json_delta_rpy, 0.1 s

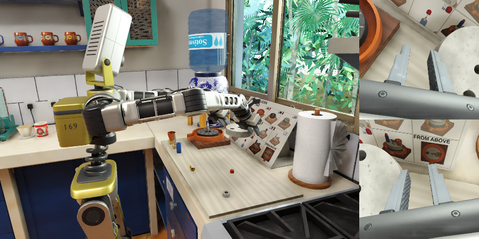R 701 -39 170, 58 27 -77, 44 -90 2, 27. L 625 117 175, 59 28 -76, 44 -90 1, 26. Base. Camera 138 -985 531, 21 94 -27, 97 -23 -4

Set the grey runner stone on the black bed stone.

{"right": {"grip": 0.28}, "left": {"grip": 0.27}, "base": {"forward": 0.0, "left": 0.0, "turn_left": 0.7}}
